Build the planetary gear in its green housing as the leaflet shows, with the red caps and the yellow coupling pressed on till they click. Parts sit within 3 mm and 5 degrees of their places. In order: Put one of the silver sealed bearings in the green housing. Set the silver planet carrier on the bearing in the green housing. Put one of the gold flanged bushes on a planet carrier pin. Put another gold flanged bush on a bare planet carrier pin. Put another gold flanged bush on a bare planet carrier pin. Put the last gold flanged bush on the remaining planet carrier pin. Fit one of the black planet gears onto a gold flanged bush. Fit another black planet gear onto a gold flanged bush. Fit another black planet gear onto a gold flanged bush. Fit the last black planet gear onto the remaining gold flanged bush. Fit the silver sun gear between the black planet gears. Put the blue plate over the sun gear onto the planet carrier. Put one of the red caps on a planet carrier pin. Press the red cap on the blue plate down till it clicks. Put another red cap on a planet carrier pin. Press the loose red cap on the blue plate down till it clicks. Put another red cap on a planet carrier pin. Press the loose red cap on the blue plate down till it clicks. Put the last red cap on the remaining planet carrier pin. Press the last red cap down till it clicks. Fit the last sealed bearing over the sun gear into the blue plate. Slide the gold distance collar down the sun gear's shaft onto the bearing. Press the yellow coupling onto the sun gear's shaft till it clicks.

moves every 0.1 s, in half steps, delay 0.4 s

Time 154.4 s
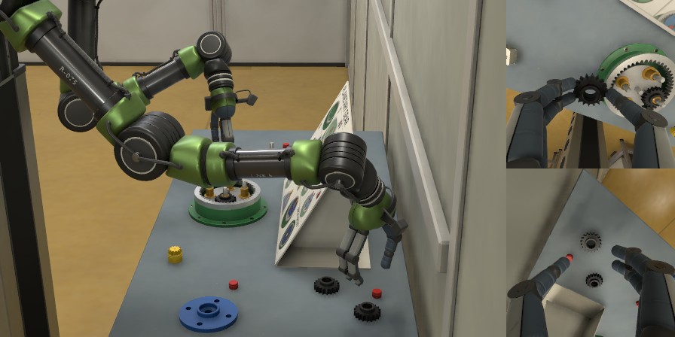C523 R548689572500600500419500441058t500462646i512537647m488537647e451635589 L479687709500600501523501403040t500529645i512472646m488472647e394660717

L523498447500522500500
L519498453500518500500
L515498460500516500500
L513496465497514499500
L511498471497512499500
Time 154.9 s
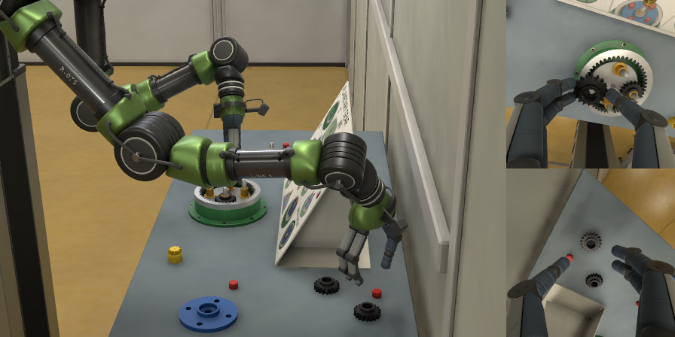C523 R548689572500600500419500441058t500462646i512537647m488537647e451635589 L484687697500600500506500400040t500529645i512472646m488472647e401661718

L511498472497512499500
L509500473500512500500
L507504474500510500500
L508510476500508500500
L506514483500506500500
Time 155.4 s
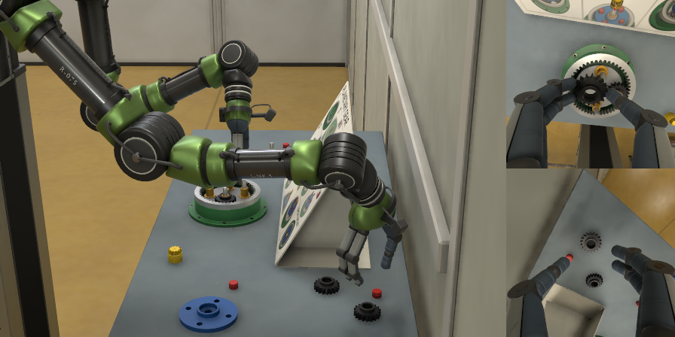C523 R548689572500600500419500441058t500462646i512537647m488537647e451635589 L488687689500600500496500400040t500529645i512472646m488472647e407661718

L503518490
L501514496
hold
L498504501
hold
